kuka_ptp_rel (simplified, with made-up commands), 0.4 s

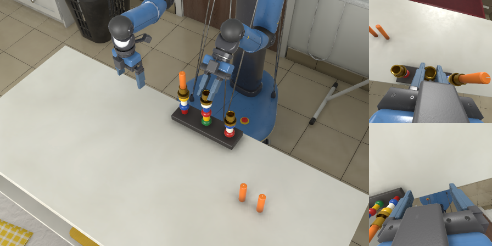R joints -21 48 66 0 -114 21, 639 2 150, 0 0 -100, 0 -100 0, 94. L joints 8 5 130 0 -91 0, 553 278 181, 70 9 -71, 13 -99 0, 29. Torso joints 612. Camera 1276 888 1217, -44 -44 -78, -67 74 -4

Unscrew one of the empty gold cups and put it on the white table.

R: PTP_REL {A1 0.00, A2 0.07, A3 -0.17, A4 0.00, A5 0.07, A6 0.00}
L: PTP_REL {A1 -1.93, A2 -0.15, A3 -0.06, A4 -4.22, A5 0.38, A6 4.14}
L: GRIP(21.2)
